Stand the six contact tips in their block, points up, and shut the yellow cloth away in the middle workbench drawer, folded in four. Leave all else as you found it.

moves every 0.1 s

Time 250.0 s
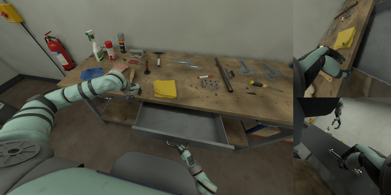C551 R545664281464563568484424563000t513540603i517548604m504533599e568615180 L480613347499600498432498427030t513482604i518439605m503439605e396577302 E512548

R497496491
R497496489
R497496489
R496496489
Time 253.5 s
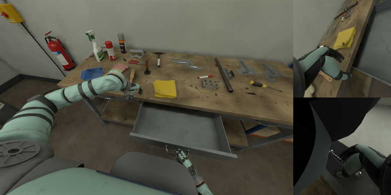C551 R543663271464564568484424563047t512510605i518569606m503568605e564610173 L480613347499600498432498427046t513490604i518431605m503431605e397577303 E512548

R501498498
R504493492499500500500
R508486486498500500500
R513475485497501500500
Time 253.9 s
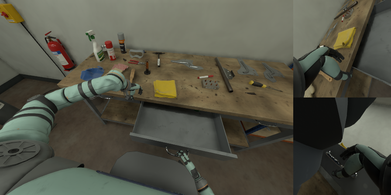C551 R546659267464565566484425565047t512510605i518569606m503568605e566607169 L480613347499600498432498427046t513490604i518431605m503431605e397577303 E512548

R517465488495501500500
R517459499493500499500
R514458511492501499500
R511460520491501499500
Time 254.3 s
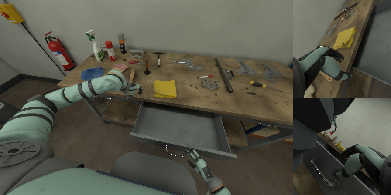C551 R552641268466574558484434574047t512510605i518569606m503569605e582597164 L480613348499600498432498427046t513490604i518431605m503431605e397577303 E512548

R507462526490501499500
R504466532490501499500
R502472536491501499500 L501499500
R501477540491501498500 L505499503500498499500
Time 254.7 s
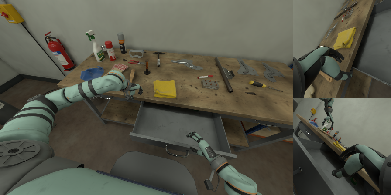C551 R554628283467582546484447583047t512510605i518569606m503569605e611590185 L481613348499600498432498427046t513490604i518431605m503431605e396577303 E512548

R500479542491501498500 L510499505500496497500
R499480543491501498500 L514499508499494496500
R498480543492501498500 L517499511500493495500
R498481543492501499500 L519500512500493495500
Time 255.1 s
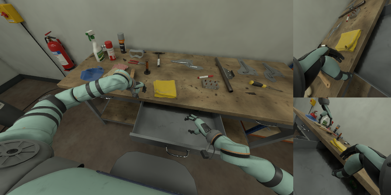C551 R553620302470589535484459590047t512510605i518569606m503569605e623587215 L488614352506600498439502421046t513490604i518431605m503431605e402580305 E512548

R499483543491501499500 L519501513500492495500
R498485543492501499500 L519501512500492494500
R495488543492500499500 L519501511500493494500
R494493543493500499500 L519502511500493495500
